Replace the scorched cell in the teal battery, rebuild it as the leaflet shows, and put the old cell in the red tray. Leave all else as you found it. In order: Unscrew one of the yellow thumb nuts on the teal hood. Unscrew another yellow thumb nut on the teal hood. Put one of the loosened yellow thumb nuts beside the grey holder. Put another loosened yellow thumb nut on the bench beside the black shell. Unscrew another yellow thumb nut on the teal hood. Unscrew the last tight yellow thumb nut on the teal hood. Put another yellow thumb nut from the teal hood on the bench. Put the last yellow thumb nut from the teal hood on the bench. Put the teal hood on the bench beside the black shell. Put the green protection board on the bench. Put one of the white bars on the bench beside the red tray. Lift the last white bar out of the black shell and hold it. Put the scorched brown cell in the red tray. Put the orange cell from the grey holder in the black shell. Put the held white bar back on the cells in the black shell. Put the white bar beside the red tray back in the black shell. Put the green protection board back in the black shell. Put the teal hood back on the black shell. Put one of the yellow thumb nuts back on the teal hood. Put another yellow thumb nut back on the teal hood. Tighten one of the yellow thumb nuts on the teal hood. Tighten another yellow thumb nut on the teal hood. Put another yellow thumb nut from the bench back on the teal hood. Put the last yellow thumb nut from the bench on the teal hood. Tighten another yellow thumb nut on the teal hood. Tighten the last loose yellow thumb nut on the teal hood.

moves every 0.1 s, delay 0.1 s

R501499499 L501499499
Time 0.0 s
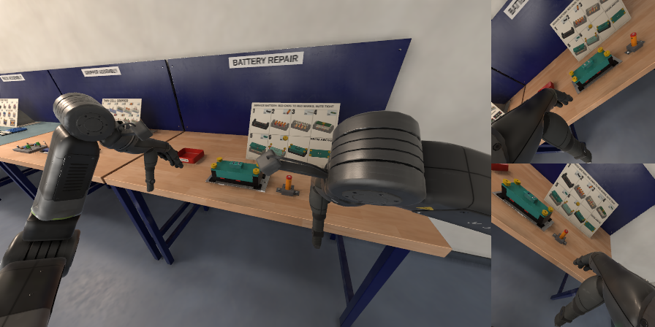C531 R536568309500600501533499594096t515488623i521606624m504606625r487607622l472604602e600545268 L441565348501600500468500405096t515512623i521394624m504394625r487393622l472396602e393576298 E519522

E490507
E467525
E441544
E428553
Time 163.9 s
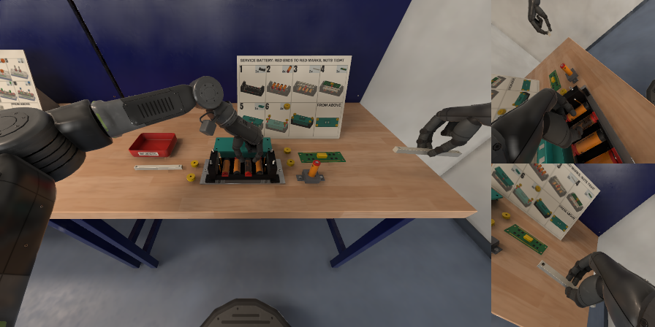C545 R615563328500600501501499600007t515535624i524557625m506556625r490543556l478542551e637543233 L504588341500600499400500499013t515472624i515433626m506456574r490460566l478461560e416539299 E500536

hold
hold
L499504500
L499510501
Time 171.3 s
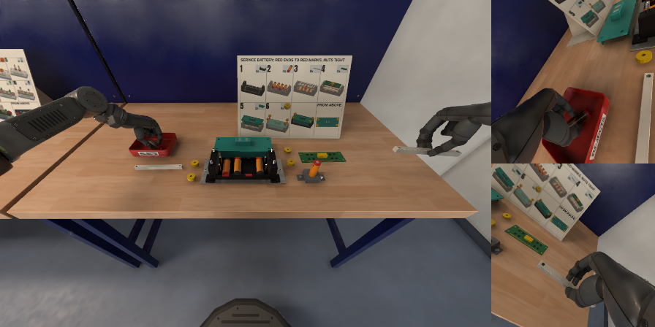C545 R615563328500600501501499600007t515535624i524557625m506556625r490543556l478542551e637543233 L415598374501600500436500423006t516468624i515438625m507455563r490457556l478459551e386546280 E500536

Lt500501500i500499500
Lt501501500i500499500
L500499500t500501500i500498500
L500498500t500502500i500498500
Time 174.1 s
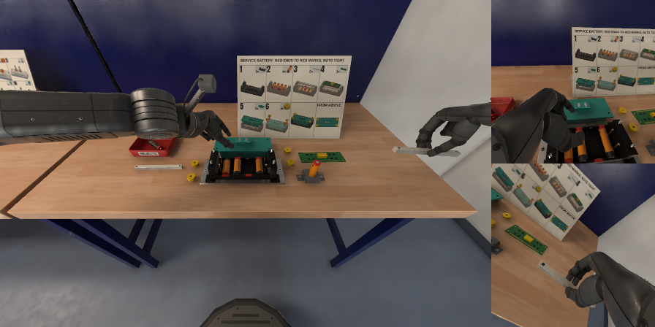C545 R615563328500600501501499600007t515535624i524557625m506556625r490543556l478542551e637543233 L493571346561578515523500403026t515482624i515425625m507456574r490459566l479461560e396522283 E500536

L546500482504485489500e545502528
L547501481505485489500e552508530
L547501480505485489500e555523531
L546502480506485490500e559540531
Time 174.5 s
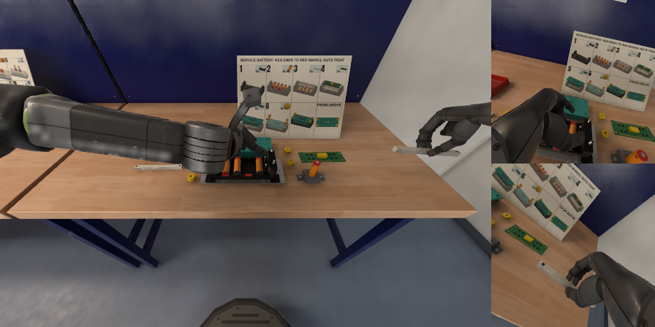C545 R615563328500600501501499600007t515535624i524557625m506556625r490543556l478542551e637543233 L513571339567566533544500410026t515482624i515425625m507456574r490459566l479461560e414523294 E500536

L545501480506485491500e567545525
L546503480506485491500e572548517
L548507481507485491500e575553508
L544515483508486492500e571557497
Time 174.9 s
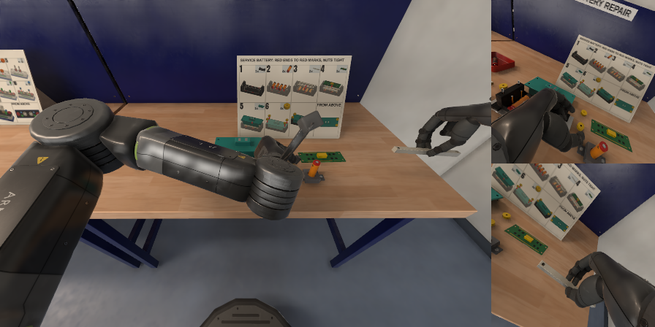C545 R615563328500600501501499600007t515535624i524557625m506556625r490543556l478542551e637543233 L533571332566554552562500422026t515482624i515425625m507456574r490459566l479461560e442541305 E500536

L531525487507487493500e554557491
L516531491506490494500e534551488
L505530496504494496500e516543490
L499521500e504530492
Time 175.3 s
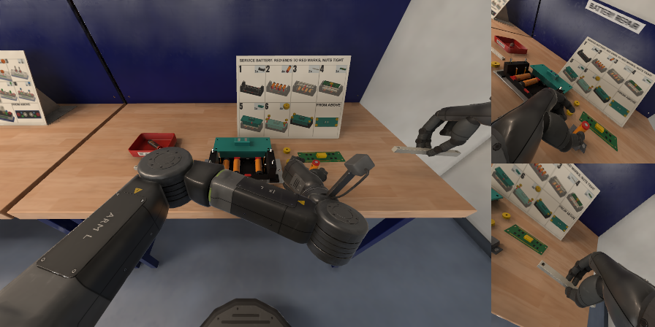C545 R615563328500600501501499600007t515535624i524557625m506556625r490543556l478542551e636543233 L546580327560541568575499434026t515482624i515425625m507456574r490459566l479461560e464564302 E500536

L498512500e501517496
L499503499500500500500e501506498
hold
hold
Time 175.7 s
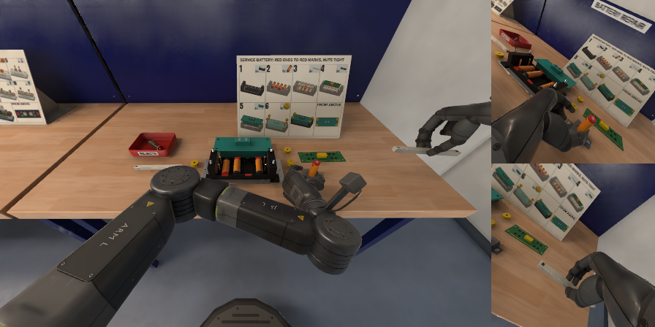C545 R615563328500600501501499600007t515535624i524557625m506556625r490543556l478542551e637543233 L547586327559539570577499436026t515482624i515425625m507456574r490459566l479461560e465572300 E500536

L504502505e504507497
L509505511e506514494
L511507514e507517493
L509506513e507516493
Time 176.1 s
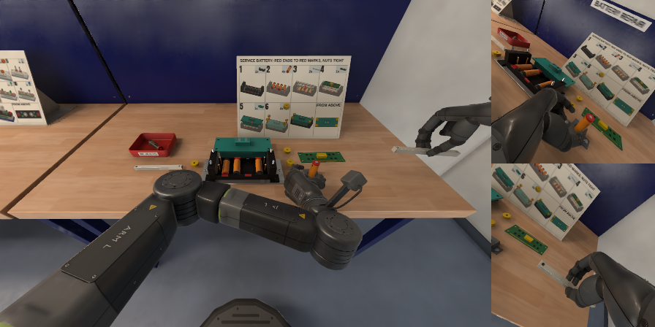C545 R615563328500600501501499600007t515535624i524557625m506556625r490543556l478542551e637543233 L549587330559540570577499436026t515482624i515425625m507456574r490459566l479461560e466576299 E500536

L508504511e507513494
L506502507e506508495
L503500503e504504496
Le502501498
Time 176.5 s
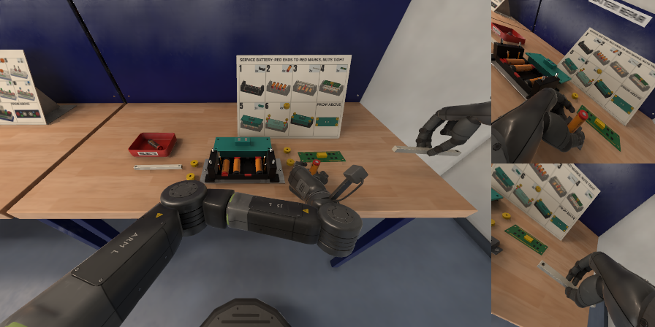C545 R615563328500600501501499600007t515535624i524557625m506556625r490543556l478542551e637543233 L553589335559540570577499436026t515482624i515425625m507456574r490459566l479461560e468581297 E500536

hold
L499499500500500501500
hold
L499499499500500500500
